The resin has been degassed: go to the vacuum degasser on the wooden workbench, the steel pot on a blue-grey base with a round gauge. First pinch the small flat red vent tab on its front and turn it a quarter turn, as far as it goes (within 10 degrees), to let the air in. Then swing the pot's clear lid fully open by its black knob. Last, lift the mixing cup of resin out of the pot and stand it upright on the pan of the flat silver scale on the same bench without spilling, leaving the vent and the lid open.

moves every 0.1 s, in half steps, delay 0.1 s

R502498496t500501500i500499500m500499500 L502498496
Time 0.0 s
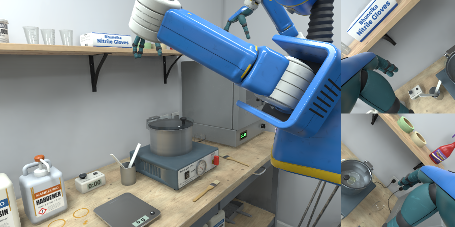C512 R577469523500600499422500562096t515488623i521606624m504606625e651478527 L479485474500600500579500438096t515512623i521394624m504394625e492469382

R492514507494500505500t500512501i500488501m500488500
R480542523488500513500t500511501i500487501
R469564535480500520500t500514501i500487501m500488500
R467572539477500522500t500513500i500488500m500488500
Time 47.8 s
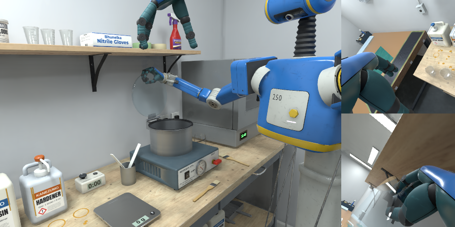C512 R462516566442542430461411479015t516531624i528563624m505560624e565546571 L500485376500600500592500538096t515512623i521394624m504394625e587469342

R497498505495500497500
R498498507496500498500t507529488m500496498
R498498507497500497500
R495498507497500497500
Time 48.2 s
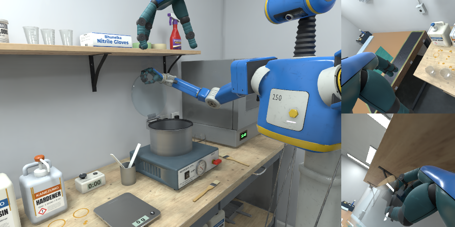C512 R461516568444542429458411481012t519531624i532561624m505555622e563545571 L500485376500600500592500538096t515512623i521394624m504394625e587469342

R495500507496500498500t507530487i488477489
R497500508496500498500
R504496499500500500500
R498496501499502498500i495477490
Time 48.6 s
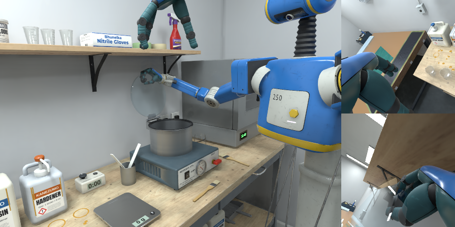C512 R461516568445541428457411482014t515531624i524565625m504555622e562544570 L500485375500600500592500538096t515512623i521394624m504394625e587469342

R498496501
hold
hold
Rt510528488
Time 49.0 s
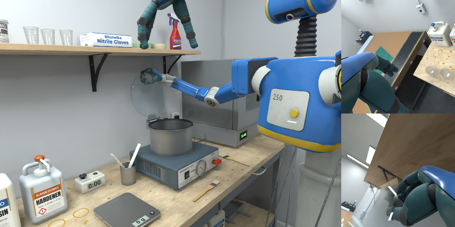C512 R461516568444541428458411482014t515532623i523566625m503555622e562544570 L500485376500600500592500538096t515512623i521394624m504394625e587469342

R502498499500500500500
hold
hold
Ri497476491m501498499
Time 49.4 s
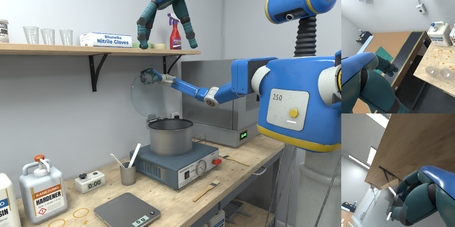C512 R461517568444541428460411480014t515532623i522567625m503556622e562544570 L500485376500600500592500538096t515512623i521394624m504394625e587469342

hold
R503496497500500500500
hold
hold
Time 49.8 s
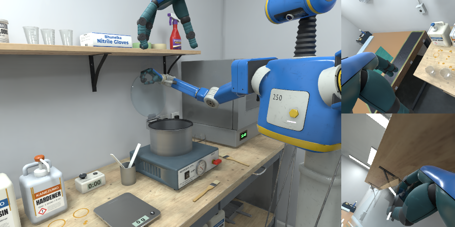C512 R461517568444541428461410479014t515533623i522567625m503556621e561544570 L500485376500600500592500538096t515512623i521394624m504394625e587469342

Rt509526489
Rt506518494i498484495m501498499
Rt502504499i499496499m500499500
Rt500498500i500502500m500502500
Rt500497500i499504500m500504500
Rt501492500i499507500m500509501
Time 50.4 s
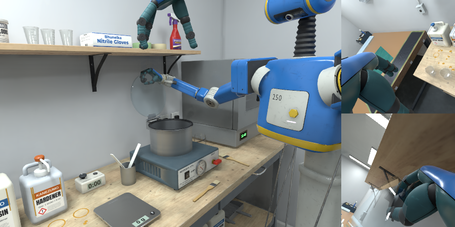C512 R461517568444541428460411480018t515530624i523570625m503556621e562544570 L500485376500600500592500538096t515512623i521394624m504394625e587469342

Rt501478500i499520500m499526503
Rt500481500i499522499m500529503
Rt500487500i498515499m502528501
Ri499499500m502509501
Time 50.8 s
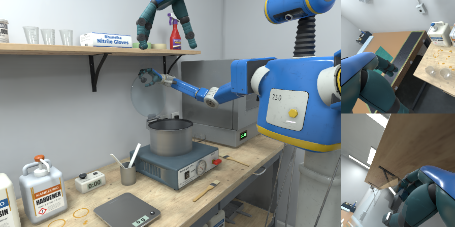C512 R461516568444541428460411480062t515511624i522591625m503585624e562545570 L500485376500600500592500538096t515512623i521394624m504394625e587469342

Ri499493501m501499501
Ri500493501m500494501
hold
hold
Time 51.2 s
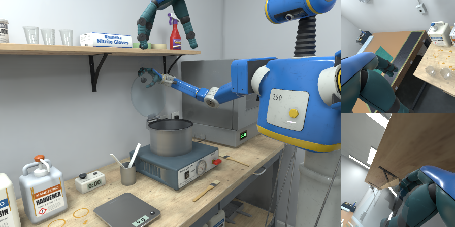C512 R461517568444541428459411480059t515510624i521584626m504584625e562545570 L500485376500600500592500538096t515512623i521394624m504394625e587469342

hold
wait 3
R506494498
hold
hold
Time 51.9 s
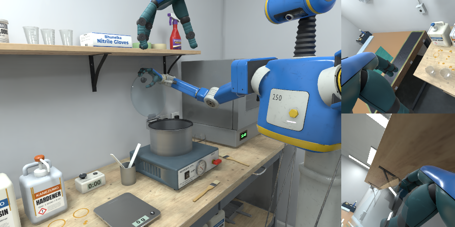C512 R461516568444541428459411480059t515510624i521584626m504584625e562545570 L500485376500600500592500538096t515512623i521394624m504394625e587469342

hold
R499492508494510505500
R493488519489518512500
R493488522486524515500
R497486521486524515500
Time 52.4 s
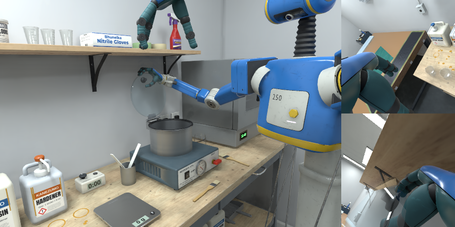C512 R459515571435533432463408490059t515510624i521584626m504584625e563549569 L500485376500600500592500538096t515512623i521394624m504394625e587469342

R504486523485524516500
R511486528485522516500
R520484533483520514500
R530482535485518513500
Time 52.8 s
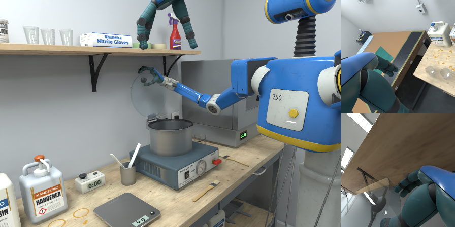C512 R459512576424521439471404503059t515510624i521584626m504584625e566556565 L500485376500600500592500538096t515512623i521394624m504394625e587469342

R537482537485514513500e520524493
R541484536486510512500
R542482533489506509500
R545482530491504508500
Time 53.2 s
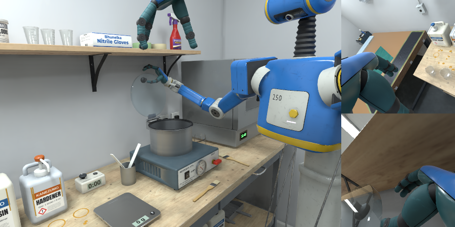C512 R466509584417509445480403515059t515510624i521584626m504584625e570561564 L500485376500600500592500538096t515512623i521394624m504394625e587469342

R546482529492502509500
R546482526495500510500e495512488
R547482523498500510500
R548482519501500513500
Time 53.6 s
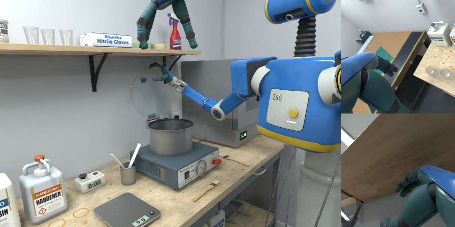C512 R475505591416501446486403520059t515510624i521584626m504584625e571563563 L500485376500600500592500538096t515512623i521394624m504394625e587469342

R552484511506500513500
R554484501512502516500
R550484488517504517500
R543484476521504519500
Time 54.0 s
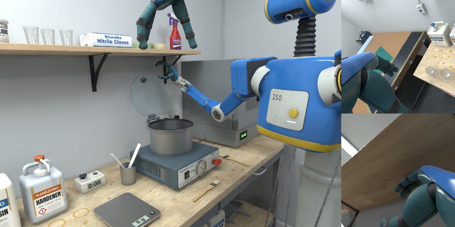C512 R485503592415496447497401513059t515510624i521584626m504584625e573565562 L500485376500600500592500538096t515512623i521394624m504394625e587469342

R532488467526504517500
R526490459526506517500
R520492456527506516500e502512490
R516494454527506516500e503512492
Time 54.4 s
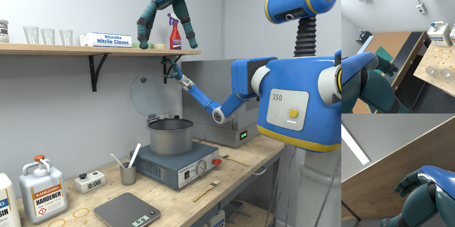C512 R489501586414495449507400498059t515510624i521584626m504584625e573568559 L500485376500600500592500538096t515512623i521394624m504394625e587469342

R515496453527506513500e502510490
R511498451527508513500e499512487
R511498448529508512500e499512487
R506498449528506510500e499512490
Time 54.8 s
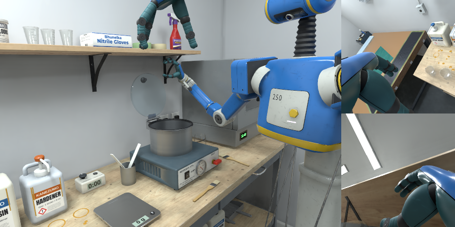C512 R491501576412496453517405475059t515510624i521584626m504584625e574571557 L500485376500600500592500538096t515512623i521394624m504394625e587469342

R505498466517504507500
hold
hold
hold
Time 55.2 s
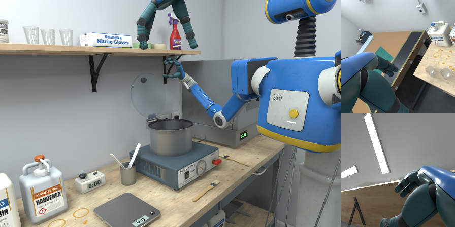C512 R492502572411497455519407468059t515510624i521584626m504584625e574572556 L500485376500600500592500538096t515512623i521394624m504394625e587469342

hold
hold
R497508481510506499500t500488501i500512500m500512500
R491520463520514499500t500479499i500522498m500523500
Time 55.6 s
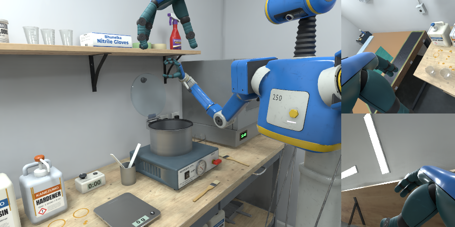C512 R491502571410498456519408466063t515508624i521586626m504586625e574572556 L500485376500600500592500538096t515512623i521394624m504394625e587469342

R488528452524518497500t500480499i500520498
R488528452524518497500
R488528455526518499500
R488532455526518499500
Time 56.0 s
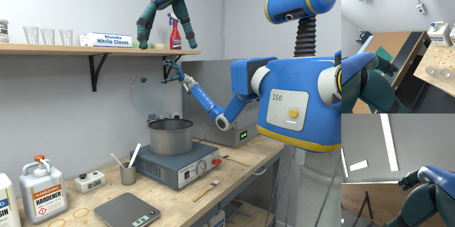C512 R488509562405506468512415449096t515488623i521606624m504606625e578576552 L500485376500600500592500538096t515512623i521394624m504394625e587469342

R489532457526518499500
R489532454526518496500
R490530455524518495500e533510492
R489532454524518495500
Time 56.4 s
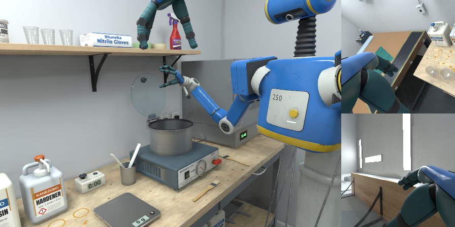C512 R484516554402512482503425434096t515488623i521606624m504606625e583580550 L500485376500600500592500538096t515512623i521394624m504394625e587469342

R492534454523518493500
R493534456522518489500
R496534456518518484500
R497534460514518480500
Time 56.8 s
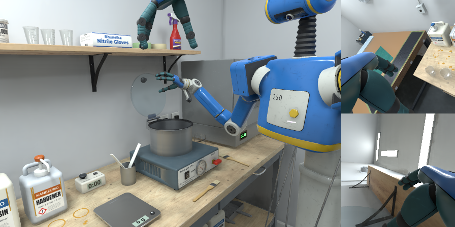C512 R482523547402520495491435425096t515488623i521606624m504606625e590581549 L500485376500600500592500538096t515512623i521394624m504394625e587469342

R501536462510516478500
R502534466506516476500
R504530470500514473500
R503526473499512472500
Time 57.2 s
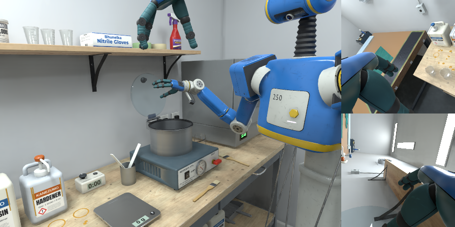C512 R482532541407535508472442423096t515488623i521606624m504606625e597578553 L500485376500600500592500538096t515512623i521394624m504394625e587469342

R504524478496512471500
R507522481495512473500
R510522484492510472500
R509520486492510472500
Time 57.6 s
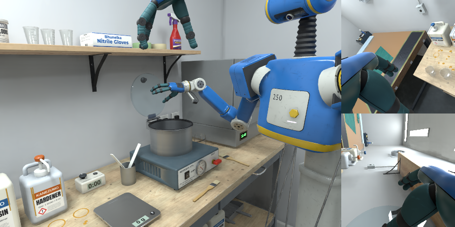C512 R483539537417555515453448428096t515488623i521606624m504606625e596576555 L500485376500600500592500538096t515512623i521394624m504394625e587469342

R509518489489510472500
R511516491489510472500
R512516492489508472500
R512518492489508472500
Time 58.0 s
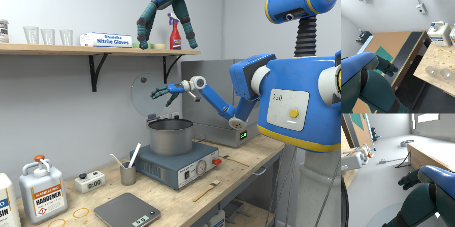C512 R485543535429568515441453435096t515488623i521606624m504606625e593573558 L500485376500600500592500538096t515512623i521394624m504394625e587469342

R512518492489510472500
R513516494489510472500
R513516494489508472500
R512516495488508474500
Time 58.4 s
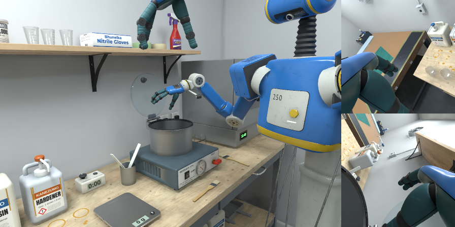C512 R487548534444582514428461442096t515488623i521606624m504606625e589570561 L500485376500600500592500538096t515512623i521394624m504394625e587469342

R513516497488510474500
R513516497489510472500
R514516498489508472500
R514516498489508472500
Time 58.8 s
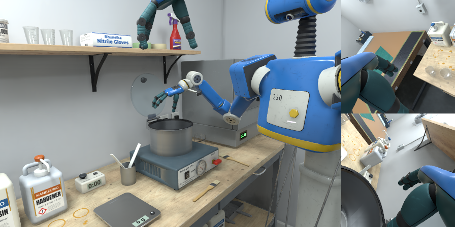C512 R490552533462592510418471450096t515488623i521606624m504606625e586567563 L500485376500600500592500538096t515512623i521394624m504394625e587469342

R514516498489510472500
R514518498489510472500
R516518500491510474500
R516520500492508472500
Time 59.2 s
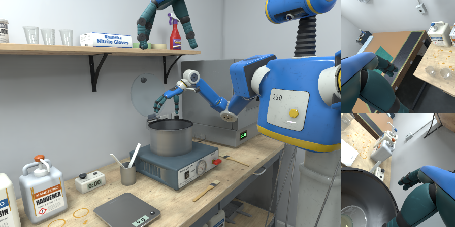C512 R493557533481598505411484457096t515488623i521606624m504606625e583564565 L500485376500600500592500538096t515512623i521394624m504394625e587469342

R516520500492508472500
R516518500493508474500
R513512499496506483500
R507502499
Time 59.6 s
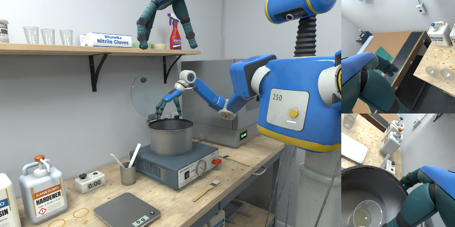C512 R496561533499600500407499463096t515488623i521606624m504606625e581561567 L500485376500600500592500538096t515512623i521394624m504394625e587469342

hold
hold
hold
hold
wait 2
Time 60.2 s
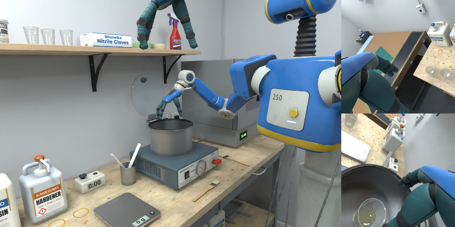C512 R497562533500600500407500463096t515488623i521606624m504606625e581561567 L500485376500600500592500538096t515512623i521394624m504394625e587469342

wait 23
R500510494
R499522490
R501534492
R502538496
R503540497
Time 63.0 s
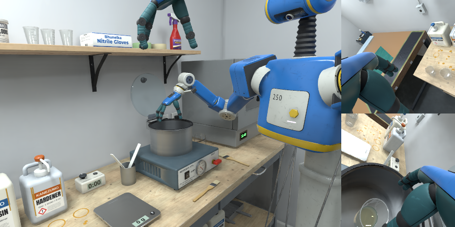C512 R496567532500600500407500463096t515488623i521606624m504606625e583564565 L500485376500600500592500538096t515512623i521394624m504394625e587469342

R503540497
R504540499
R504540499
R503536500
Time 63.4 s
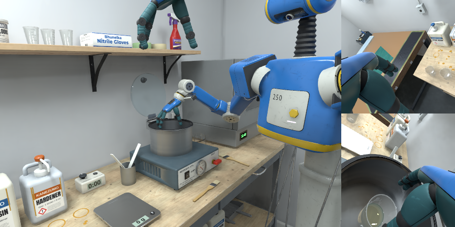C512 R496576532500600500407500463096t515488623i521606624m504606625e587567563 L500485376500600500592500538096t515512623i521394624m504394625e587469342

R503534500
R504530499
R504526499
R503522497
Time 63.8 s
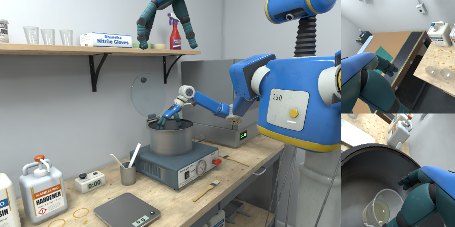C512 R496584532500600500407500463096t515488623i521606624m504606625e590569561 L500485376500600500592500538096t515512623i521394624m504394625e587469342

R503520497e504512489
R502516499
R502510499
hold
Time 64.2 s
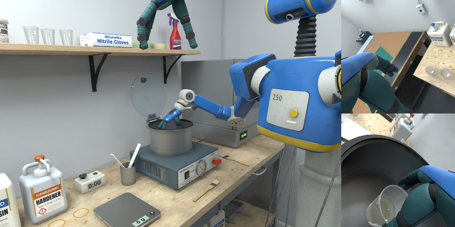C512 R496588532500600500407500463096t515488623i521606624m504606625e592571560 L500485376500600500592500538096t515512623i521394624m504394625e587469342

R504500499
hold
hold
hold
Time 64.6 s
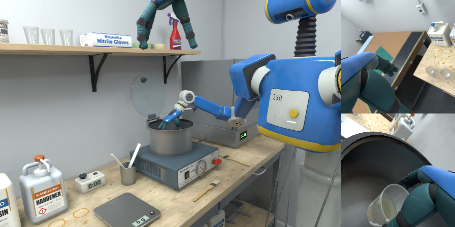C512 R496588532500600500407500463096t515488623i521606624m504606625e592571560 L500485376500600500592500538096t515512623i521394624m504394625e587469342

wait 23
Rt500509501i500490501m500495500
hold
Rt500508501i500492501m500495500
Rt500506500i500493500m500495500
Rt500505500i500493500m500495500
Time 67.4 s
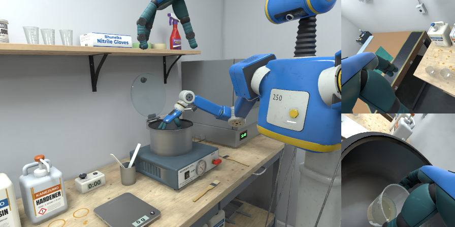C512 R496588532500600500407500463086t515497624i521596625m504601625e592571560 L500485376500600500592500538096t515512623i521394624m504394625e587469342

Rt500505500m500495500
Rt500505500i500494500m500495500
Rt500506500i500493500m500495500
Rm500495500
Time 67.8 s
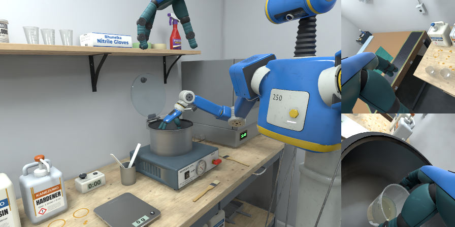C512 R496588532500600500407500463073t516503624i521588625m504595625e592571560 L500485376500600500592500538096t515512623i521394624m504394625e587469342

Rt499500500i500499500m500495500
Rm500495500
Rm500495500
Rm500495500
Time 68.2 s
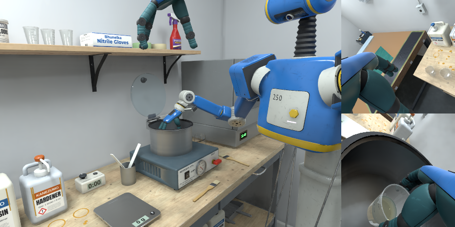C512 R496588532500600500407500463069t515503624i521587625m504589625e592571560 L500485376500600500592500538096t515512623i521394624m504394625e587469342

Rm500495500
Rt500502500i500498500m500500501
Rt501507500i500496500m500499500
Rt501512500i500493500m500498499
Rt501514500i500491500m500496499
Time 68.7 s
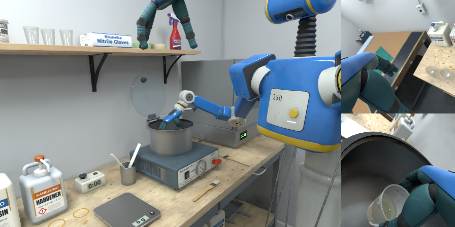C512 R496588532500600500407500463066t515505624i521586625m504586625e592571560 L500485376500600500592500538096t515512623i521394624m504394625e587469342

Rt500512500
Rt500513500i499490500m500494500
hold
hold
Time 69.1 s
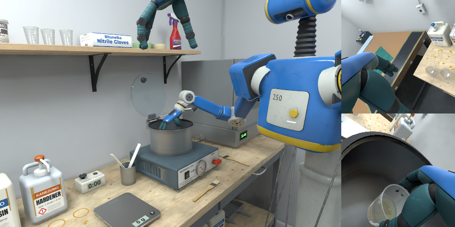C512 R496588532500600500407500463063t515506624i521584625m504585625e592571560 L500485376500600500592500538096t515512623i521394624m504394625e587469342

hold
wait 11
R503496500
hold
hold
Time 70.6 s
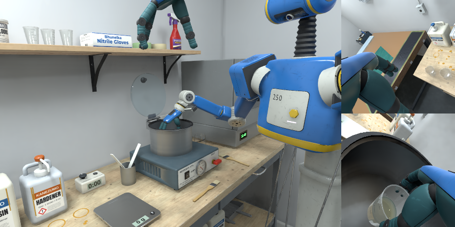C512 R496588532500600500407500463063t515506624i521583625m504584625e592571560 L500485376500600500592500538096t515512623i521394624m504394625e587469342

hold
R502494499
R502492499
R502486499
R503480497
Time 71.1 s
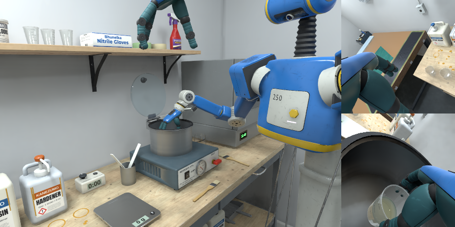C512 R496587532500600500407500463063t515506624i521583625m504584625e591571560 L500485376500600500592500538096t515512623i521394624m504394625e587469342

R503472497
R503468497
R503464500
R503460500
